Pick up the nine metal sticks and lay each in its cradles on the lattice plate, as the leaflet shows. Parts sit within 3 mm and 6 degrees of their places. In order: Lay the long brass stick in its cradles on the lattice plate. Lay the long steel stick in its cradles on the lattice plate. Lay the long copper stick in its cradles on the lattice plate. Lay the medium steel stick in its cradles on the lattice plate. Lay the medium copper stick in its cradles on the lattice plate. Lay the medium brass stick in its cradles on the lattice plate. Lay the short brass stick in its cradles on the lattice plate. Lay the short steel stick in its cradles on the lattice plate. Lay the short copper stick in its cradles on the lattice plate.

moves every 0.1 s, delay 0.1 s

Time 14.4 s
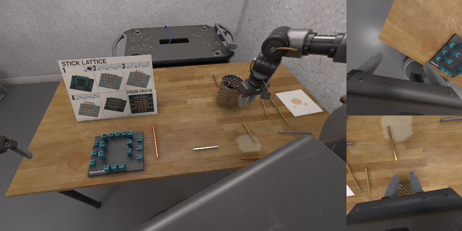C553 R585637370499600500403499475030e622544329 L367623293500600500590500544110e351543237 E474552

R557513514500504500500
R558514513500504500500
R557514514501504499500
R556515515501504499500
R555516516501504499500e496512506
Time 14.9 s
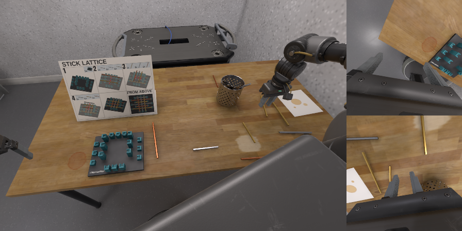C553 R614644377499600500402499481030e627548324 L367624293500600500590500544110e351544237 E474552

R554518516500504500500
R552521515500503499500
R549522516501503499500
R539523514
R529523511
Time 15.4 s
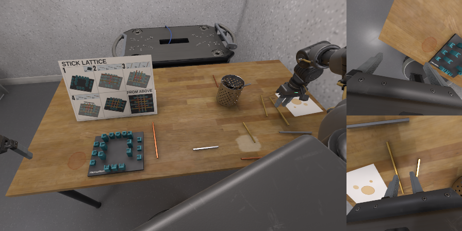C553 R640654384499600500401499487030e621556330 L367623293500600500590500544110e351543237 E474552

R515519508
R505514505
R500508503
hold
hold
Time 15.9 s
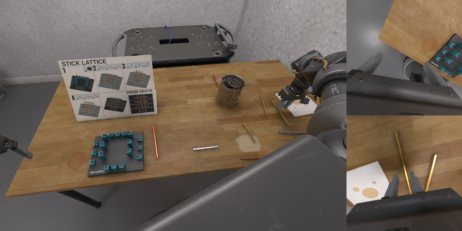C553 R646661387500600500401500487030e610568337 L367623293500600500590500544110e351543237 E474552

hold
R498505500
R497509500
R496512500
R497512500500500500492
R498509500
